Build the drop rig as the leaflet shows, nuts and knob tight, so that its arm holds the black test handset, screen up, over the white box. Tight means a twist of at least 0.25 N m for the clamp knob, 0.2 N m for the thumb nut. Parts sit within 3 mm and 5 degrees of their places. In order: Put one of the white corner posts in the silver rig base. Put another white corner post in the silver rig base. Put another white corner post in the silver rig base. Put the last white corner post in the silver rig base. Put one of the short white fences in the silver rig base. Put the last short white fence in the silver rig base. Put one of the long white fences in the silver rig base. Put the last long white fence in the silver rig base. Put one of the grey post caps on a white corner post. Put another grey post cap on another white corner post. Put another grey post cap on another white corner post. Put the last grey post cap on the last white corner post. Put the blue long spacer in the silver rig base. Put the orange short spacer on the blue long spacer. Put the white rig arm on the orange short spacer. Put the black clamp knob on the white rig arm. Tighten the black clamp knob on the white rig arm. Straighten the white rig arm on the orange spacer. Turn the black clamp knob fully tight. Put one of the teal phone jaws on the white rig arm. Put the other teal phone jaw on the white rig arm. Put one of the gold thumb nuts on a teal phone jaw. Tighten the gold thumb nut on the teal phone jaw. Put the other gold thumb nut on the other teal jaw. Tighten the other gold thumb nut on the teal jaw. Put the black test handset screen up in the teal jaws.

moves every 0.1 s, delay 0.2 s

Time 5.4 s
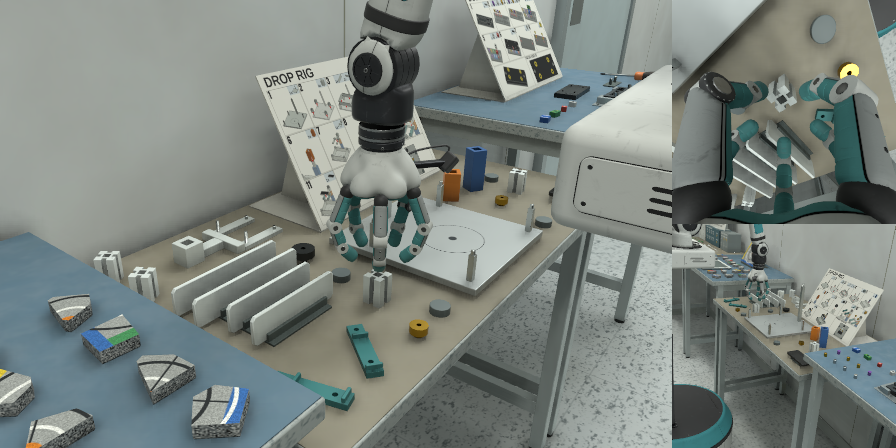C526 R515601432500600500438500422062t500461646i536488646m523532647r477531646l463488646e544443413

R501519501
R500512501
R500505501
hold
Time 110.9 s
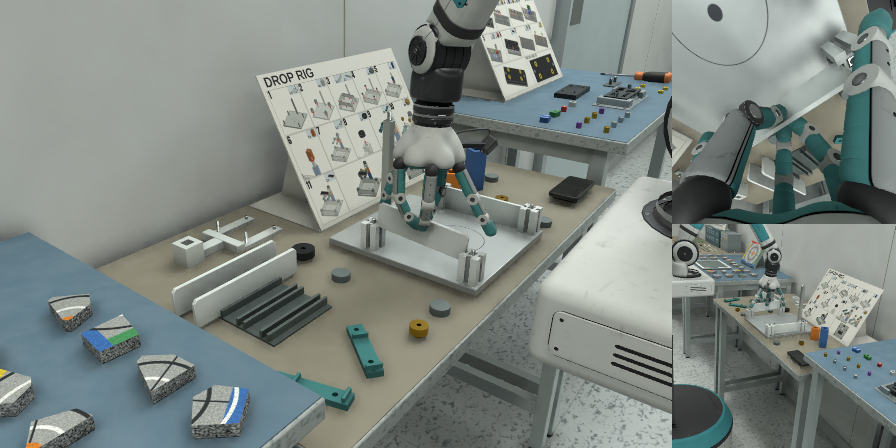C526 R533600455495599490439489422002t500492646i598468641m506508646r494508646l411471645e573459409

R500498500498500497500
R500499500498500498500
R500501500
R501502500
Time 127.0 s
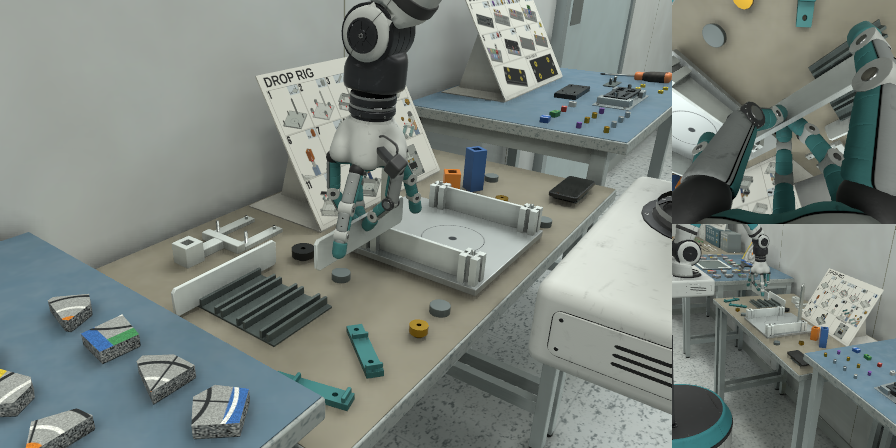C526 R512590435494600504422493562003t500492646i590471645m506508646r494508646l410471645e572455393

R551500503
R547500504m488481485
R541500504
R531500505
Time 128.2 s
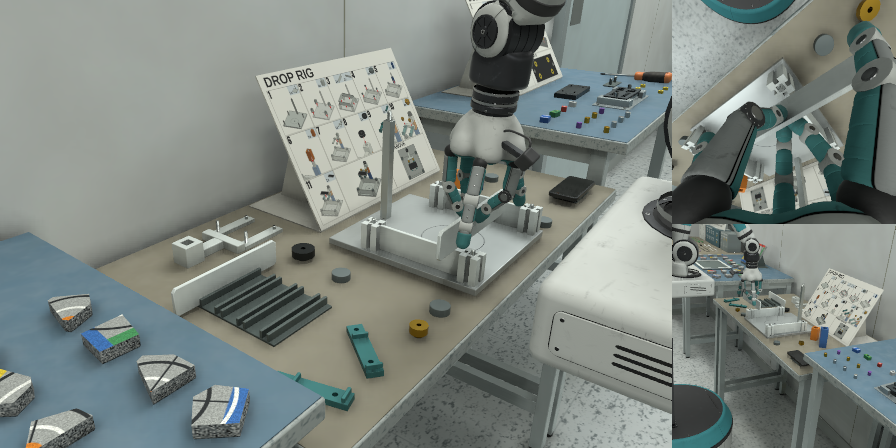C526 R550591443495600504422493562002t500492646i590471645m506508646r494508646l410471645e590451385

R509499511
R509499511m489481486r511481485
R509500511
R509500510
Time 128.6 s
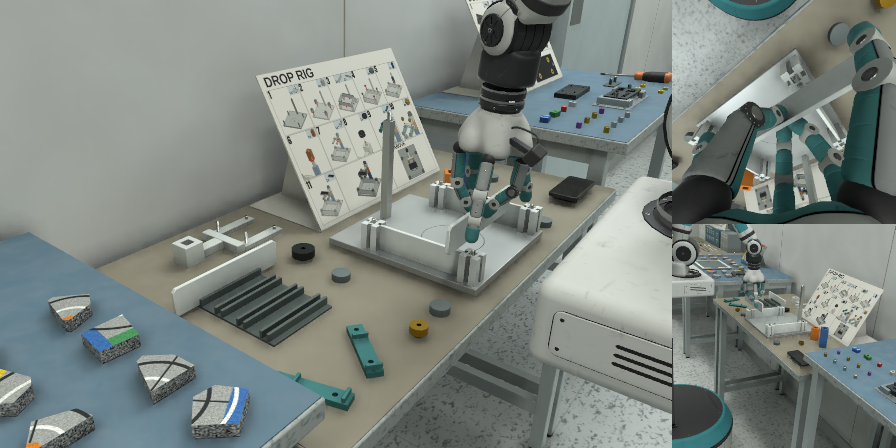C526 R554591448495600504422493562002t500492646i590471645m506508646r494508646l410471645e590451387

R509501510
R509501510
R510501511
R510500510
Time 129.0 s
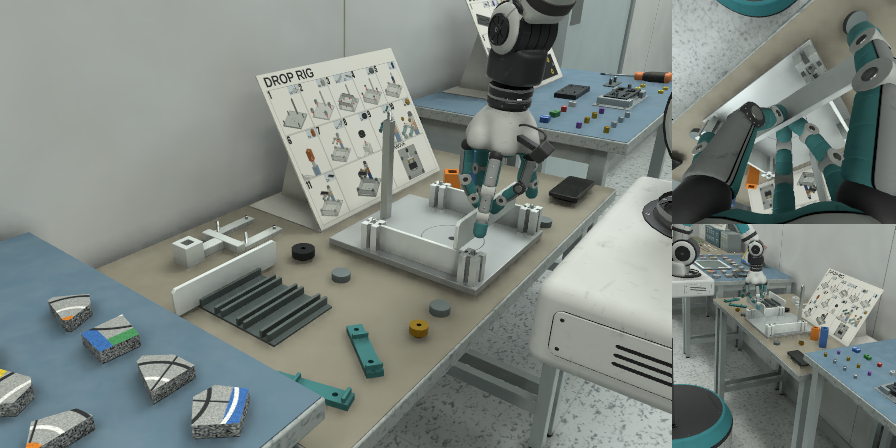C526 R558591452495600504422493562002t500492646i590471645m506508646r494508646l410471645e589451390

R509500510
R509500510
R509500509
R510500509
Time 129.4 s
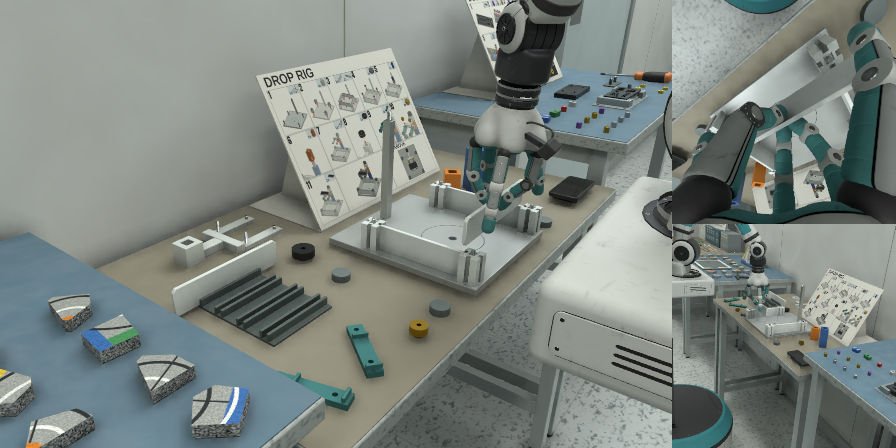C526 R561592457495600504422493562002t500492646i590471645m506508646r494508646l410471645e589452392

R510500509
R509501508
R507502506
R505503504
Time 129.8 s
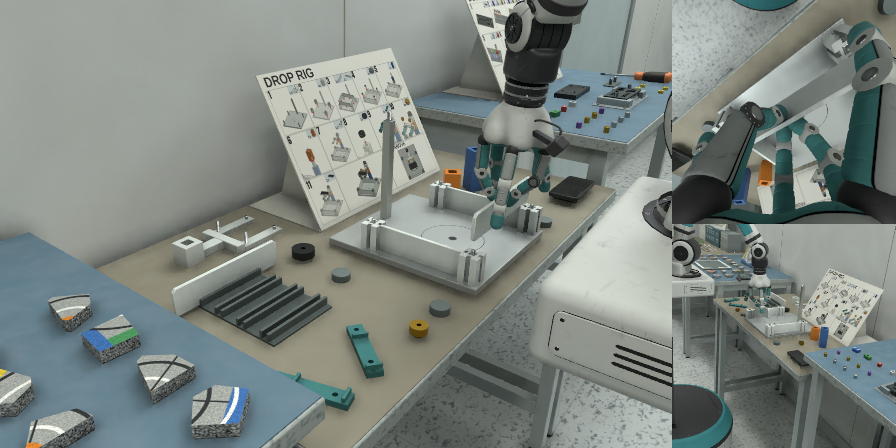C526 R565592461495600504422493562002t500492646i590471645m506508646r494508646l410471645e589452395

R503505502
R501505501
hold
R501501500
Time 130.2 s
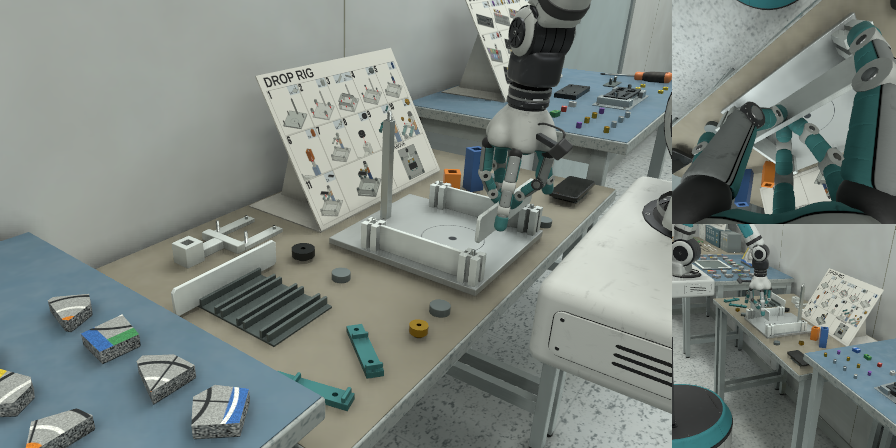C526 R567594463495600504422493562002t500492646i590471645m506508646r494508646l410471645e589453398

R501500500
hold
hold
hold
hold
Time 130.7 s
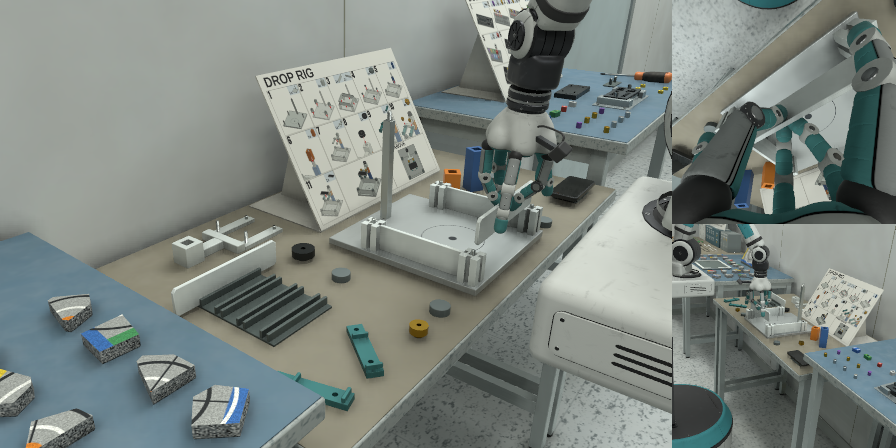C526 R567595463495600504422493562002t500492646i590471645m506508646r494508646l410471645e589453399

R500500499
hold
hold
R500499500
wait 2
R501500500
R502501500
R502501501
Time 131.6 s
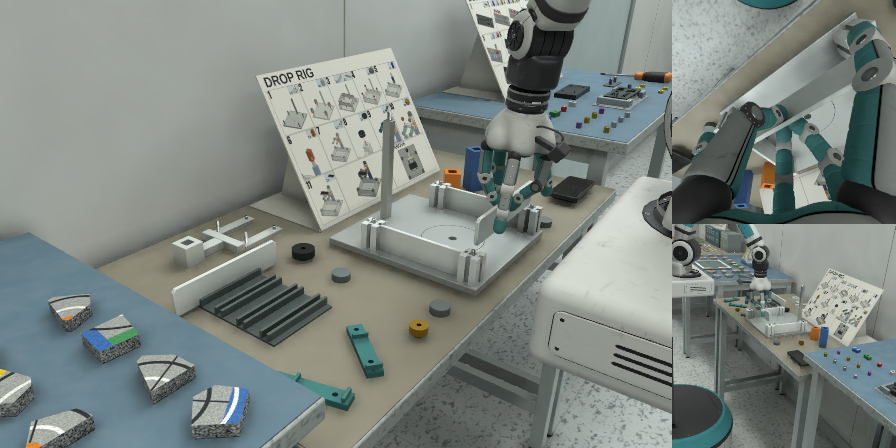C526 R567595463495600504422493562002t500492646i590471645m506508646r494508646l410471645e588453399

R502501501499501500500
R502501500t501524482r510481485
R502502499
R501502499
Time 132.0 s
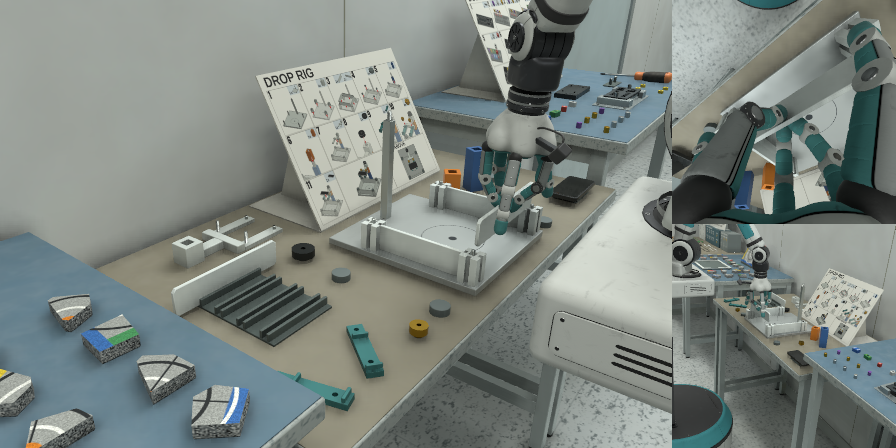C526 R567596463495600504422494562002t500492646i590471645m506508646r494508646l410471645e588453400

hold
R500501500
hold
hold
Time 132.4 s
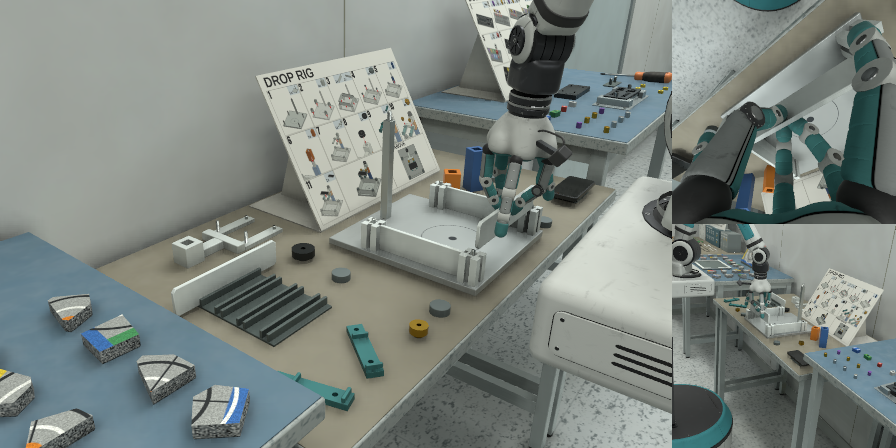C526 R568597463495600503422494562002t500492646i590471645m506508646r494508646l410471645e588454401

hold
R501500500t500500501i495502501m499499501r501499501
Rt500499501i489504504
Ri489504504m499498500r501498500
R500499500t500503499i489504503
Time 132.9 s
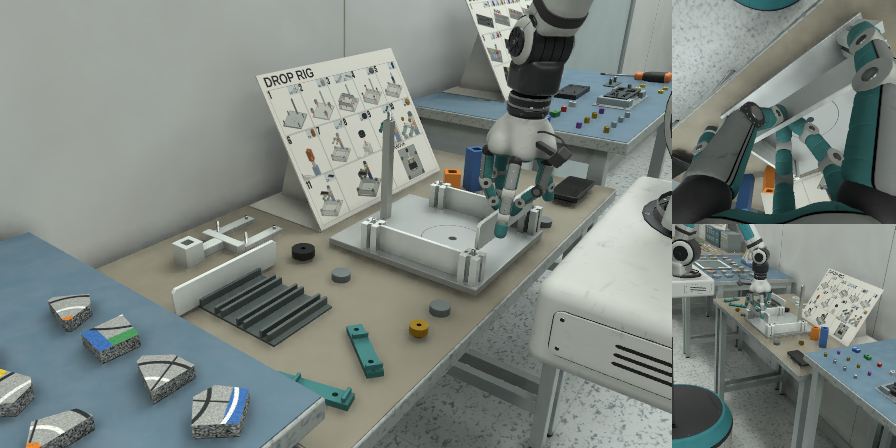C526 R568597463495600503422494562003t500492647i588471645m506508647r494508647l410471645e588454401

Rt500506497i492503502
Rt500508495i494502501
Rt500509494i494502500m498498499r502498499
Rt500509493
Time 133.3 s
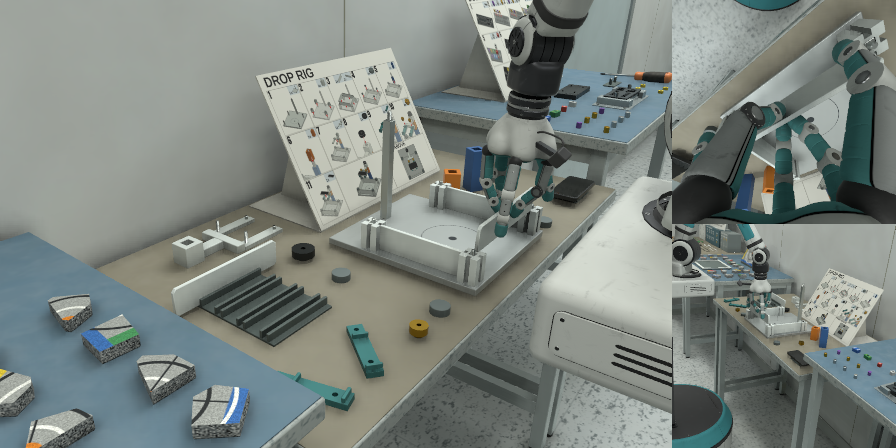C526 R568597463495600503422494562006t500490648i575476649m507509648r493509648l410471645e588454401

Rt500509494i495501500m499498499r501498499
Ri495501500
Rt500507497i495502500m500497499r501497499
Rt500506499i495502499m500497500r500497500
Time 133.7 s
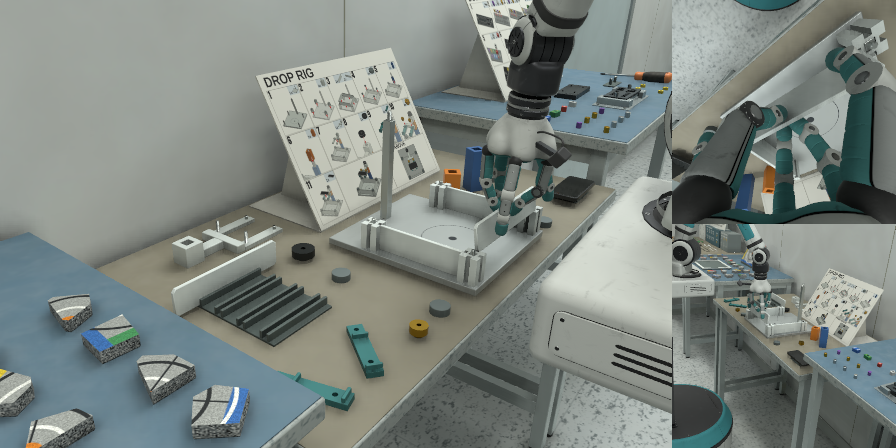C526 R568597463495600503422494562006t500493645i569478649m507511649r493510649l410471645e588454401

Rt500501499i522493495m496492495r505492495l477493484
Rt500510492i544486484m490484489r510484489l481494488
Rt500519484i536488489m485478482r515478482l490497494
Rt500525481i513495495m485480483r515480483l505502504
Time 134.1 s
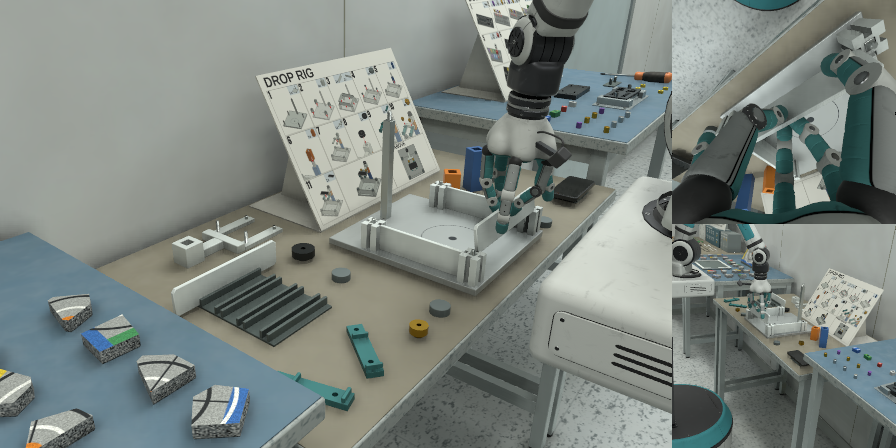C526 R568597463495600503422494562006t500493647i568478648m507511650r493511650l406470643e588454401

R501499500t500524482i494502503l506502505
R501498500i498501502m486481484l506502504
Ri502499498
R500498500
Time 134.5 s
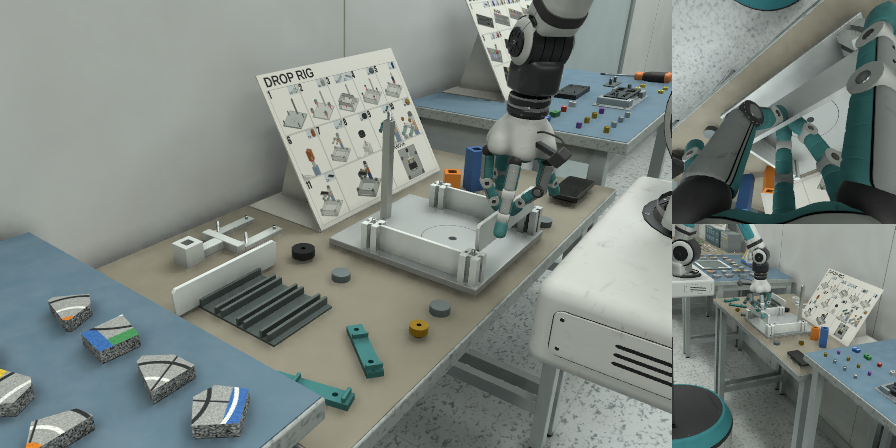C526 R568597463495600503422494562002t500492645i598468641m506508647r494508648l398467638e588454401

R500497500l504501502
R501497499i503499498l505501503
R501497499
Rm486481485r514481484l505501502
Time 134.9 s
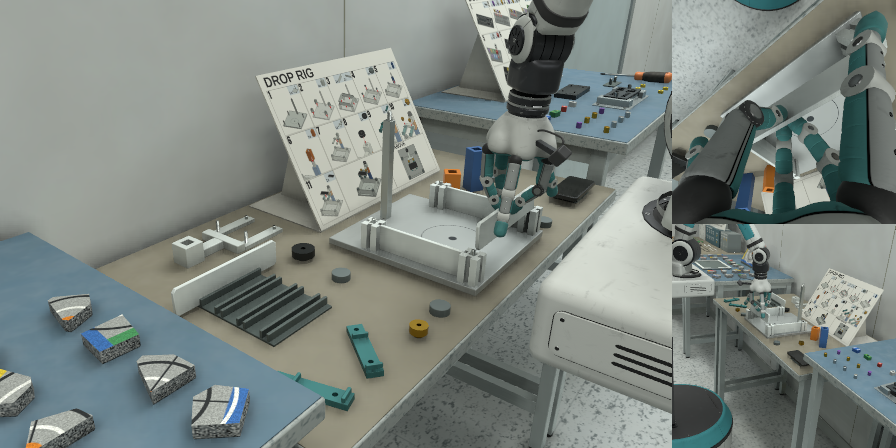C526 R568596463495600503422494562002t500492645i596468643m506508647r494508648l402468641e588454401

R500498500
hold
Rt500524482l503501501
hold
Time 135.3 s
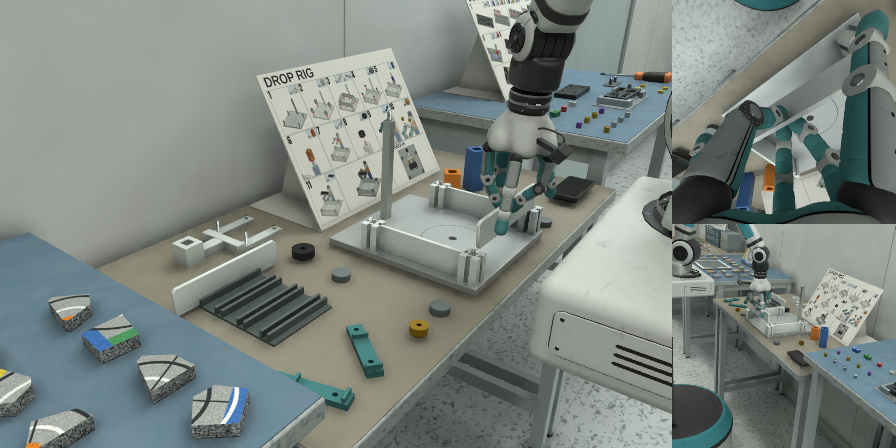C526 R568596463495600503422494562002t500492645i597468642m506508648r494508648l408470644e588453400

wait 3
Rm487481485r513480485
hold
hold
R501499500500500501500
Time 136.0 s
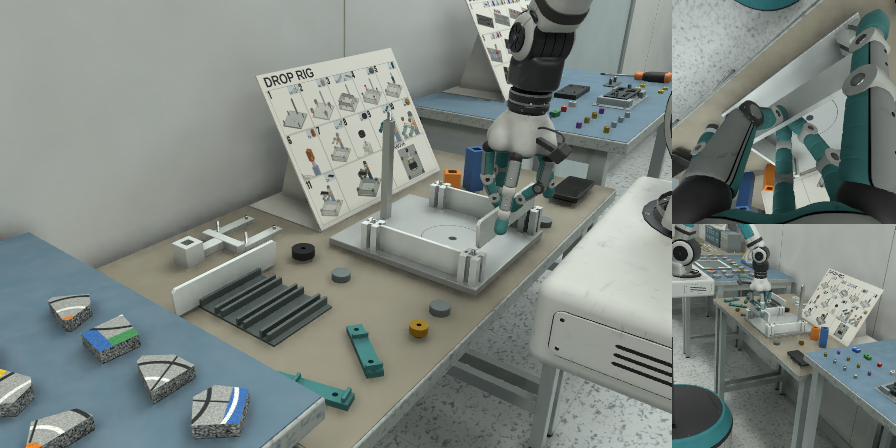C526 R568596463495600503422494562002t500493645i597468642m506508648r494508648l411471645e588453400

R501499499501500502500
R501499499502499503500
R501499500502499503500t500524481
R501499500502500503500
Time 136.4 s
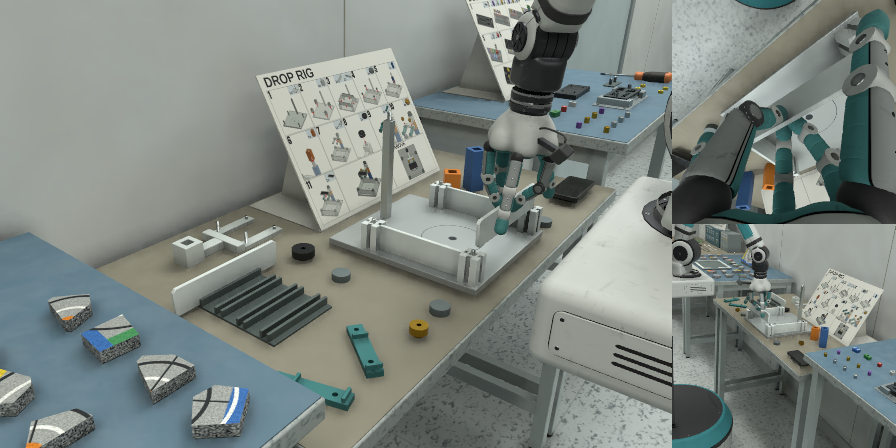C526 R568595463493600504422492562002t500493645i597468642m506508648r494508648l411471645e589453399

R501499499502500503500
R501500499501500503500
hold
R501500500500500501500
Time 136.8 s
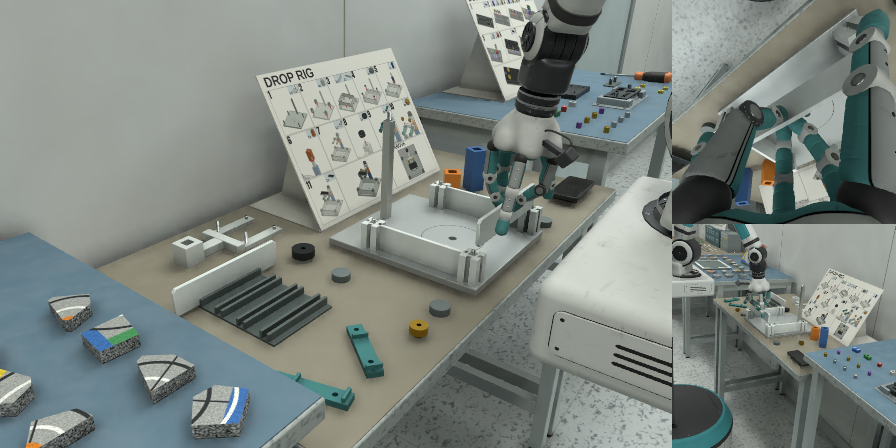C526 R568595463489599507422487561002t500493645i597468642m506508648r494508648l411471645e590453398

R501500500
hold
R500500500
R500500500
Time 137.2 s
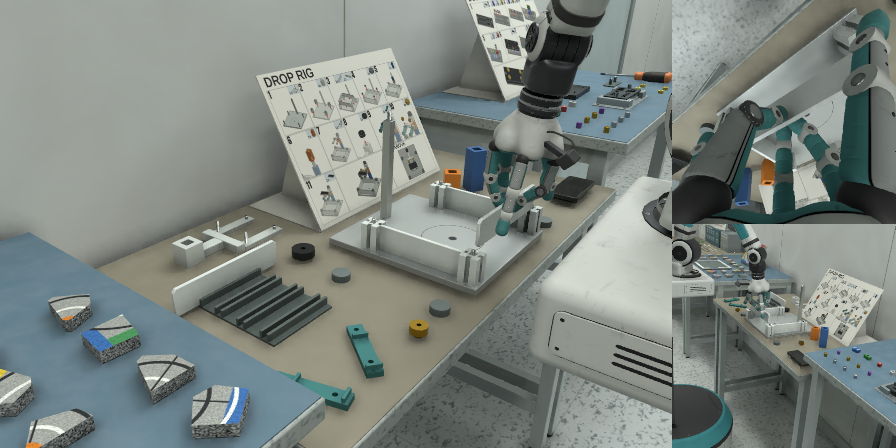C526 R568596463487599507422486561002t500493645i597468642m506508648r494508648l411471645e590453398

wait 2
R501500499501499500500t500524481m488481486r512480485
hold
R500500499501500501500
R500501499502500502500
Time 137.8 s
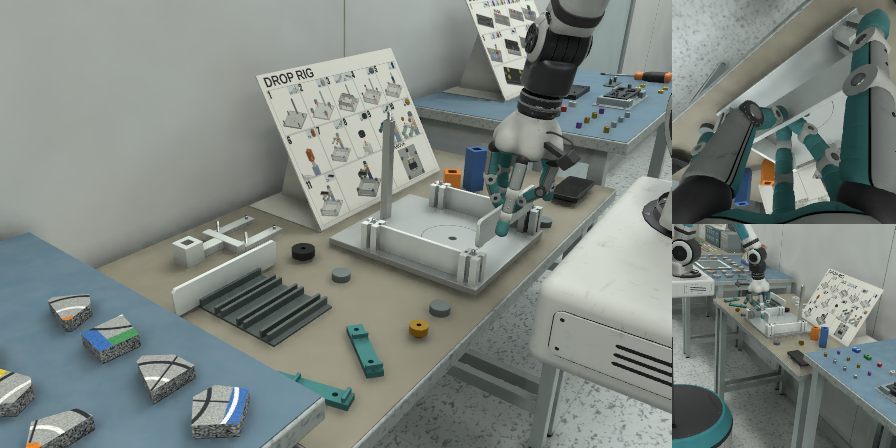C526 R568596463487599508422485561002t500493645i597468642m506509648r494508648l411471645e590453398

R500501499502499501500
R500501499501499501500
R500501499
R500502499
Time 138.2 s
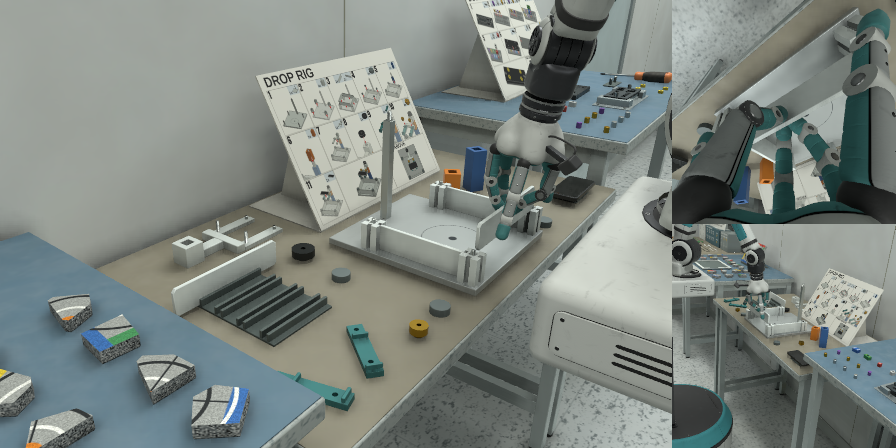C526 R568597463486598510422483560002t500493645i597468642m506509648r494508648l411471645e590453398

R500502499
R500502500
hold
R500501500
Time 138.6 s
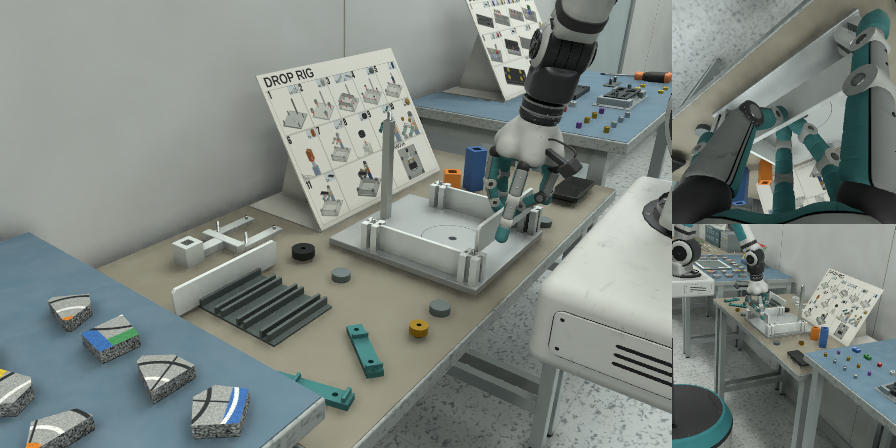C526 R567598462485598510422482560002t500493645i597468642m506509648r494508648l411471645e590453398

hold
hold
hold
R501500499501500500500
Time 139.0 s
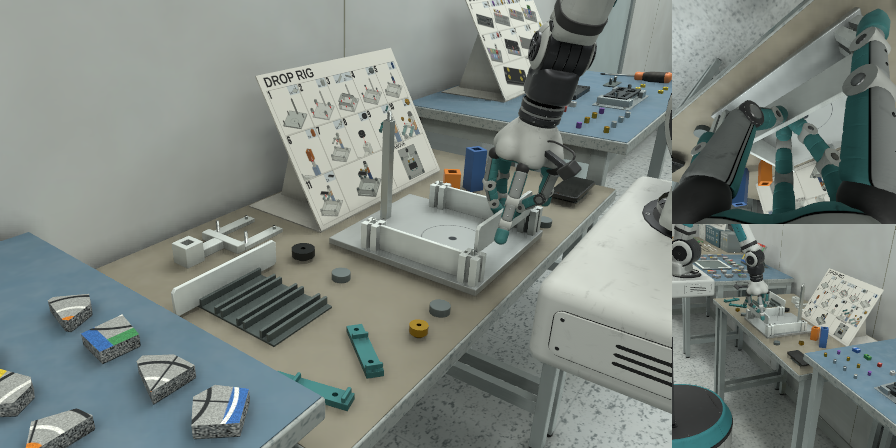C526 R567598462485598510422482560002t500493645i597468642m506509648r494508648l411471645e590453399

hold
R502499499501500501500t500525480m489480485
R502499499502500501500
R502501500502500501500
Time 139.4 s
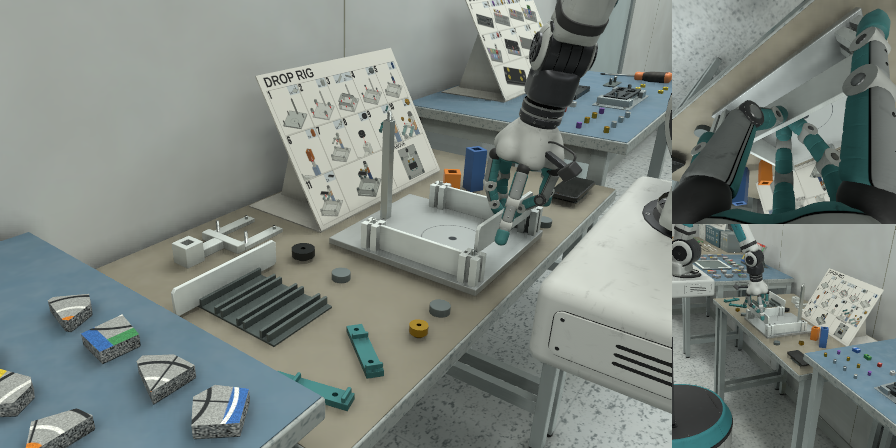C526 R568598462484598511422481559002t500493645i597468642m506509648r494508648l411471645e590453399

R501502500
R500502500
R500503500
R500503500
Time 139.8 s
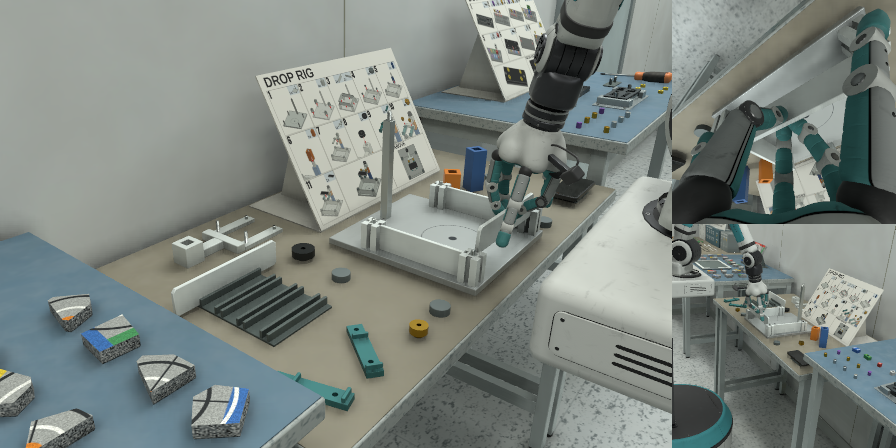C526 R568599462483598512422479559002t500493645i597468642m506509648r494508648l411471645e590453399

R500503500
R500503499m490480486r511479484
R501502499
R501502499
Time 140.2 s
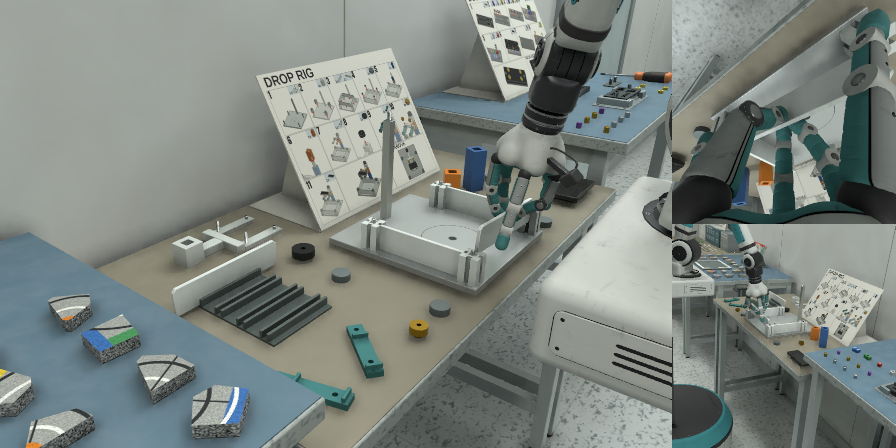C526 R568600463483598512422479559002t500493645i597468642m505509648r494508648l411471645e590454401

hold
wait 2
R500499498
hold
R499497498
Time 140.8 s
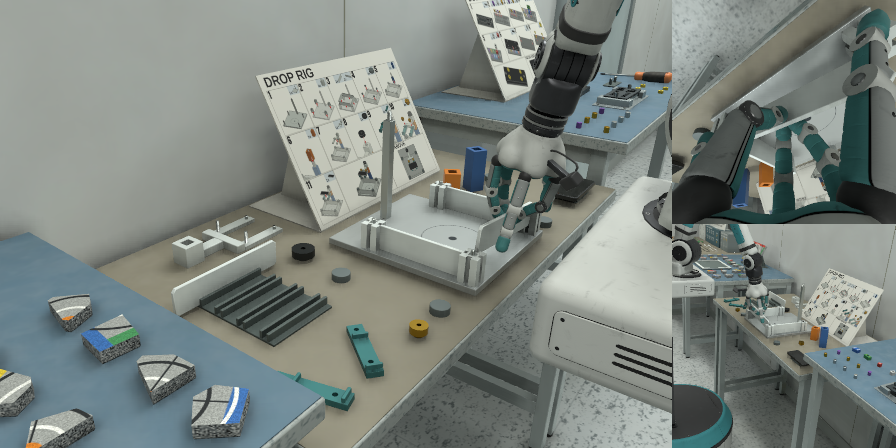C526 R568601463483598512422479559002t500493645i597468642m505509648r494508648l411471645e590454401

R499496499
R500496499
R500497499
R500497500
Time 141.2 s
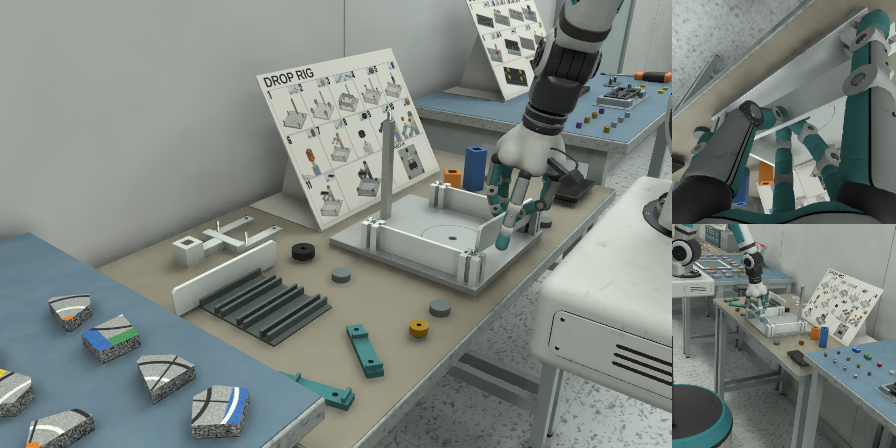C526 R568600462483598512422479559002t500493645i597468642m505509648r494508648l411471645e590453400

R501497500
R501497500
R500497500
hold
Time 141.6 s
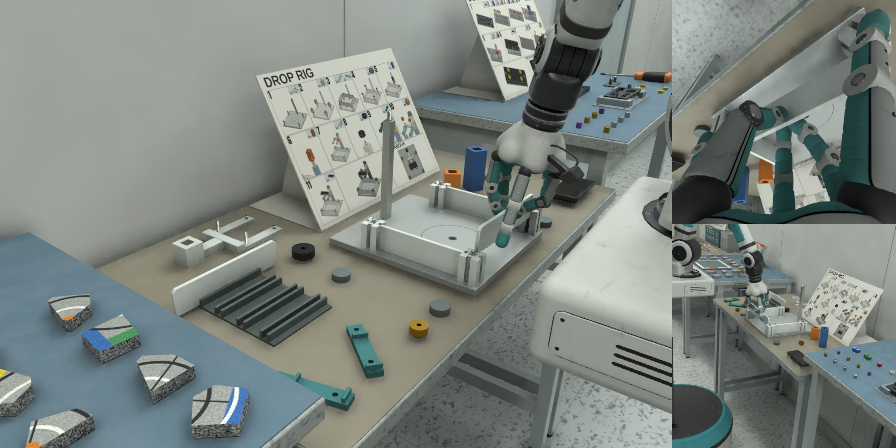C526 R568599462483598512422479559002t500493645i597468642m506509648r494508648l411471645e590453399

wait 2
Rm491480487r511479485
R501499500501500500500
hold
R501500500501500499500
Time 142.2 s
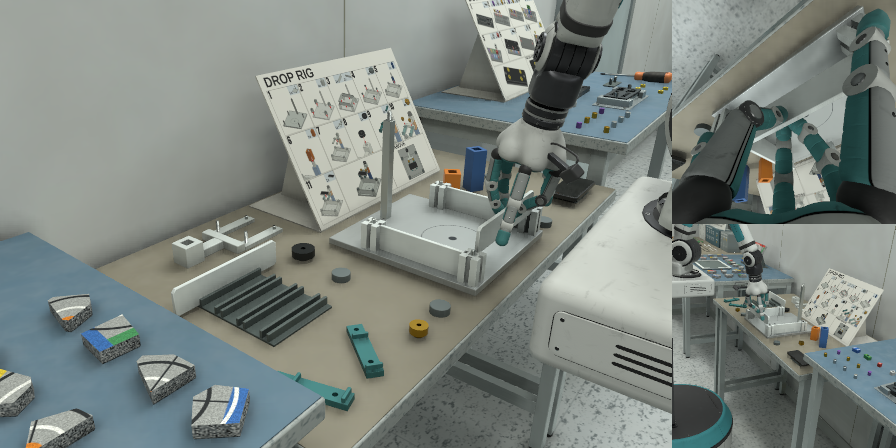C526 R568598462484598512422479559002t500493645i597468642m506509648r494508648l411471645e590453398

R501501500501500499500
hold
R501500499
R501501499
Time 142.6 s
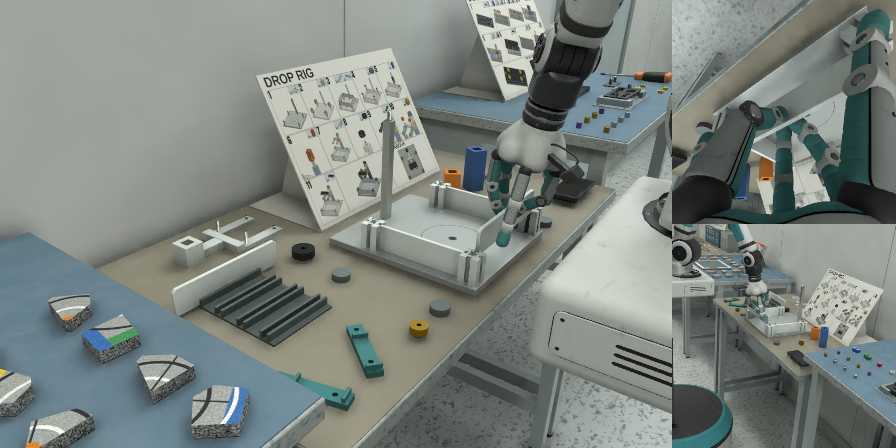C526 R568599463485598514422479559003t500493645i597468642m506509648r494508648l411471645e590453398

R500502499
hold
R500501499
R500502499
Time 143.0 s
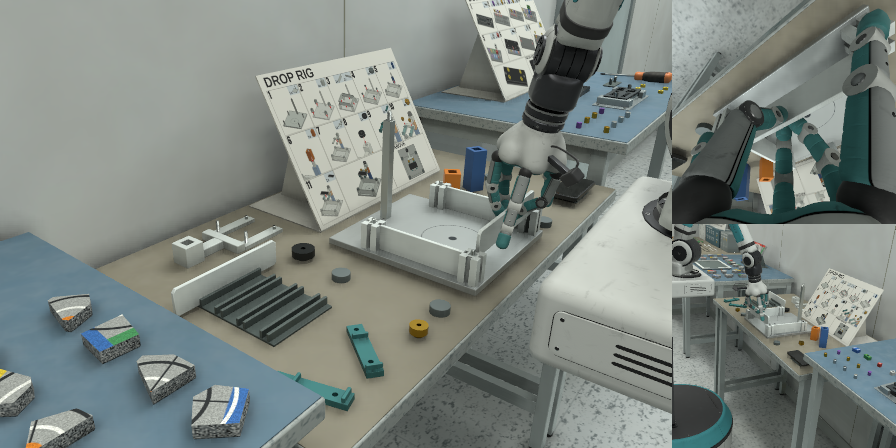C526 R568599462484598514422479559003t500493645i597468642m506509648r494508648l411471645e590453399

hold
hold
hold
R500501500
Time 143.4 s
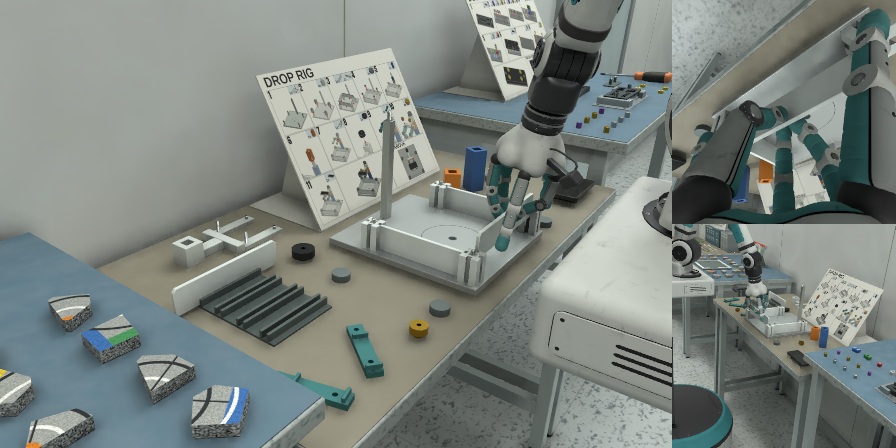C526 R568600462484598514422479559002t500493645i597468642m506509648r494508648l411471645e590453399

R500503500
R500504500
R500503500
R500503501
R500504501499500501500
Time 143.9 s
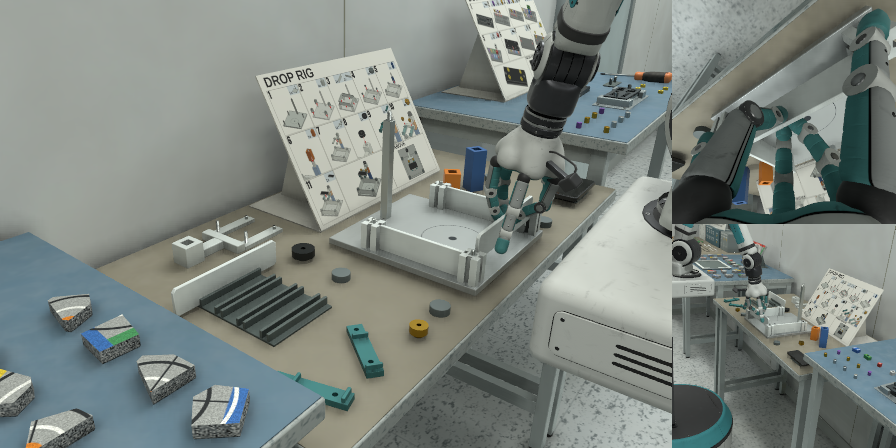C526 R568601462485598514422479559003t500493645i597468642m506509648r494508648l411471645e590454401

R501505500t500525479
R501506500
R500506500
R500507500
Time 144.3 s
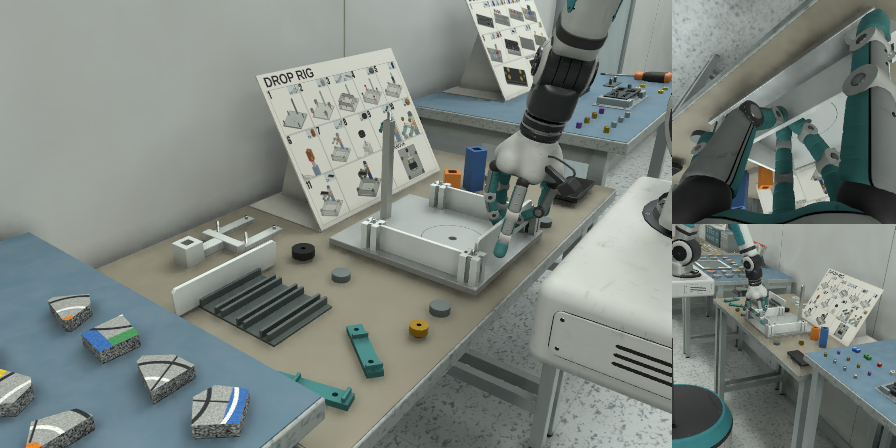C526 R568603463484598513422479559002t500493645i597468642m506509648r494508648l411471645e589455404

R501507500
R501506501
R500505501
R500504500
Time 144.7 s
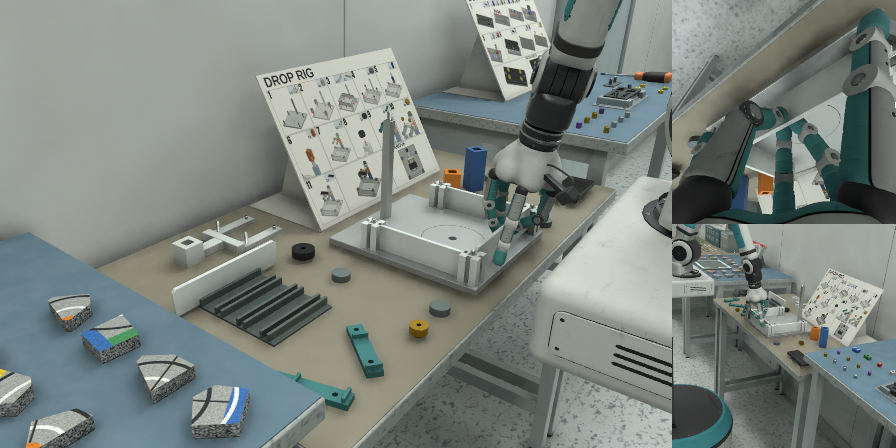C526 R568607463484598513422479559002t500494644i597468642m506509648r494509648l411471645e588456407

R500503500
R500503500
hold
hold
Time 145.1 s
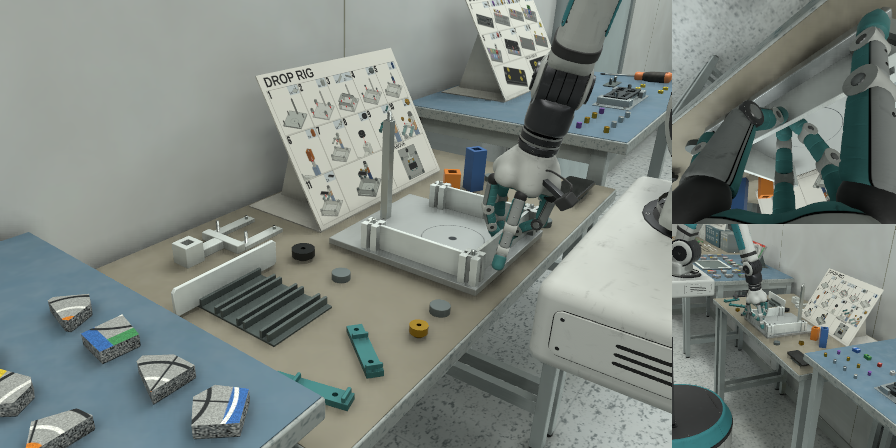C526 R568608463484598513422479559002t500494644i597468642m506509648r494509648l411471645e588457409

Rt500519486m492484490r508483489
Rt500507496i501500500m498494497r503494497
Rt500499500m501500500r500501500
hold
Rm500500499r500500499
R500501500t500499499i499500501m500500499r500500499
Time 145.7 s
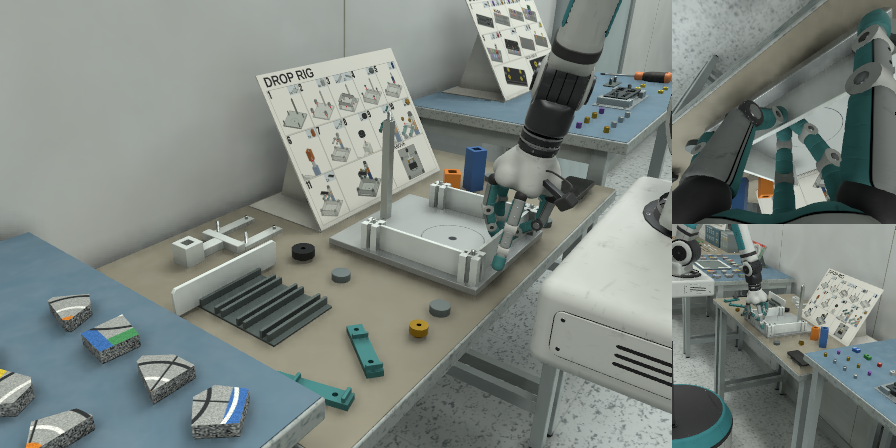C526 R568609463484598513422479559005t500493644i597468642m506510649r493510649l411471645e588457410

Rt500497500i500500501m501502499r498502499l498500499
Rt500491501i505498496m505506499r496505499l491497496
Rt500485502i508498494m506507499r495507499l487496493
Rt500487502i512496490m505507499r495507499l484495490
